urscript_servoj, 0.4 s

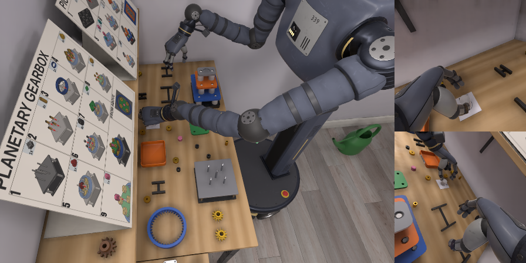R joints -6 16 23 118 40 -85 -31, 422 -342 950, 0 0 -100, 92 38 0, 60, tips 15 9 124, 24 84 125, 6 84 126, -10 40 66, -21 39 59. L joints 56 -2 -100 50 15 -21 94, 597 -158 854, 4 -43 -90, -95 26 -17, 40, tips 15 -19 124, 23 -74 125, 7 -74 125, -10 -40 66, -21 -39 60. Torso joints 838. Base. Camera 637 519 1710, -20 -53 -83, -95 32 3
servoj([-0.1107, 0.2823, 0.3997, 2.0511, 0.6965, -1.4884, -0.5483]) # right
rq_move(95) # right
set_thumb([0.015, 0.009, 0.124]) # right
set_index([0.024, 0.084, 0.125]) # right
set_middle([0.006, 0.084, 0.126]) # right
set_ring([-0.010, 0.040, 0.066]) # right
set_little([-0.021, 0.039, 0.059]) # right
servoj([0.9844, -0.0361, -1.7467, 0.8695, 0.2656, -0.3638, 1.6417]) # left
rq_move(149) # left
set_thumb([0.015, -0.019, 0.124]) # left
set_index([0.023, -0.074, 0.125]) # left
set_middle([0.007, -0.074, 0.125]) # left
set_ring([-0.010, -0.040, 0.066]) # left
set_little([-0.021, -0.039, 0.060]) # left
set_torso([0.838])
set_base([0.000, 0.000, 0.0000])

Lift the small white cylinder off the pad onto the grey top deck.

servoj([-0.1517, 0.2931, 0.4883, 1.9513, 0.7464, -1.4135, -0.6413]) # right
set_thumb([0.015, 0.008, 0.124]) # right
set_little([-0.022, 0.040, 0.059]) # right
servoj([0.9833, -0.0351, -1.7442, 0.8703, 0.2617, -0.3654, 1.6430]) # left
rq_move(150) # left
